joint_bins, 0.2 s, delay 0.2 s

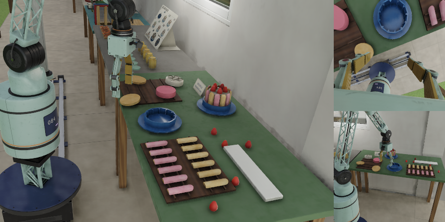R joints 7 13 128 0 38 -7, 551 -64 148, 1 0 -100, -1 -100 0, 142. Torso joints 15. Base. Camera 1003 -1291 743, -17 86 -47, 97 23 7

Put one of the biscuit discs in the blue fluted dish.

121 127 133 133 120 108 193 128 128 128 128
